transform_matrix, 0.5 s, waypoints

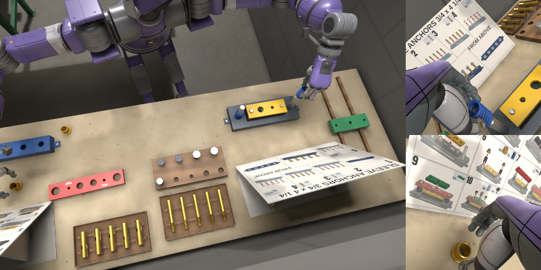R 404 -657 50, 0 0 -100, 77 -64 0, 50, tips 14 14 124, 24 79 125, 6 79 126, -10 40 66. L 531 402 177, 0 0 -100, -86 50 0, 25, tips 15 -25 124, 24 -65 125, 7 -65 125, -10 -43 55. Base. Camera 748 -120 920, -27 16 -95, 41 91 4
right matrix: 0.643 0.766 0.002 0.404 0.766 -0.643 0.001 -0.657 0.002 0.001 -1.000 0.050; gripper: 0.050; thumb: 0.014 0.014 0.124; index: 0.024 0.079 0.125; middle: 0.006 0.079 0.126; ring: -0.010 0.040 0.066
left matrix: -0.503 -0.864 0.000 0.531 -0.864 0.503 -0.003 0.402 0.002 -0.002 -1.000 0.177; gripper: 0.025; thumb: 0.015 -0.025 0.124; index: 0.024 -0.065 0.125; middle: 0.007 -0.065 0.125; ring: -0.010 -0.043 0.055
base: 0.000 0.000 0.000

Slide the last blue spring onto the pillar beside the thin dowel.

right matrix: 0.633 0.774 0.003 0.404 0.774 -0.633 0.005 -0.657 0.005 -0.001 -1.000 0.050; thumb: 0.015 0.015 0.124; middle: 0.006 0.079 0.125
left matrix: -0.502 -0.865 0.001 0.531 -0.865 0.502 -0.002 0.403 0.001 -0.002 -1.000 0.167; gripper: 0.011; thumb: 0.016 -0.033 0.122; index: 0.023 -0.062 0.124; middle: 0.006 -0.062 0.124; ring: -0.010 -0.042 0.056
